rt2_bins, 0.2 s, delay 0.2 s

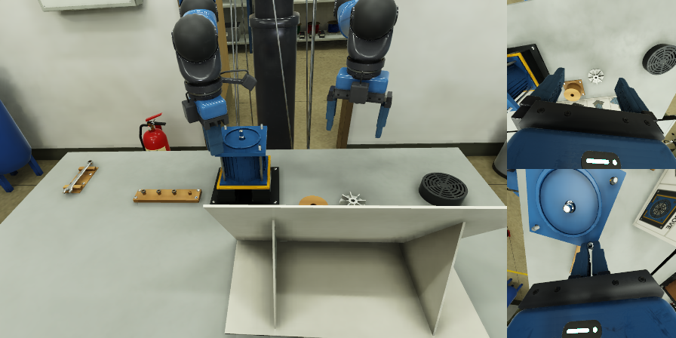R 515 -134 163, 0 1 -100, 88 47 0, 10. L 459 171 169, 0 0 -100, 34 94 0, 94. Camera 1042 -4 525, -78 -7 -63, -5 100 -6

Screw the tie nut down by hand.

0 127 127 128 128 128 103 230 128 128 128 128 128 128 0
